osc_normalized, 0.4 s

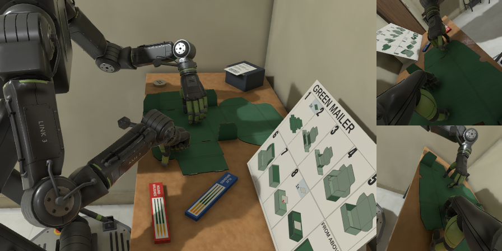R 348 -124 800, 7 10 -99, 53 84 12, 30, tips 16 16 107, 16 78 108, 6 43 74, -10 40 66, -22 39 60. L 450 71 817, 1 0 -100, -5 100 0, 59, tips 15 -10 125, 21 -85 125, 4 -84 125, -12 -85 122, -28 -87 109. Base. Camera 188 -946 1422, 21 83 -52, 97 -24 2

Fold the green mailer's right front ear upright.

[0.000, 0.045, 0.013, 0.000, 0.000, 0.000, 0.38, 0.000, 0.000, 0.000, 0.000, 0.000, 0.000, 0.000, 0.000, 0.000, 0.000, 0.000, 0.000, 0.000, 0.000, 0.000, 0.000, 0.000, 0.000, 0.000, 0.000, 0.000, -0.33, 0.000, 0.000, 0.000, 0.000, 0.000, 0.000, 0.006, -0.005, -0.006, 0.000, 0.000, 0.000, 0.000, 0.000, 0.000, 0.000, 0.000, 0.000]
